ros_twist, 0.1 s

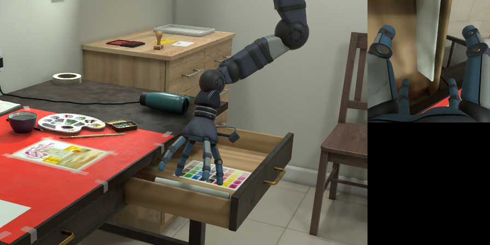R 96 217 724, -1 46 -89, 70 64 32, 150, tips 0 -86 147, 86 0 147, 0 86 147, -86 1 147. Base. Camera -422 1430 1290, 39 -87 -31, -91 -42 4

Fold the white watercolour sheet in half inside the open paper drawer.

twist: {linear: {x: 0.003, y: -0.034, z: -0.038}, angular: {x: -0.59, y: -0.08, z: -0.08}}
gripper: {position: 0.150}
thumb: {thumb_x: 0.000, thumb_y: 0.000, thumb_z: 0.000}
index: {index_x: 0.000, index_y: 0.000, index_z: 0.000}
middle: {middle_x: 0.000, middle_y: 0.000, middle_z: 0.000}
ring: {ring_x: 0.000, ring_y: 0.000, ring_z: 0.000}
cmd_vel: {linear: {x: 0.000, y: 0.000}, angular: {z: 0.00}}
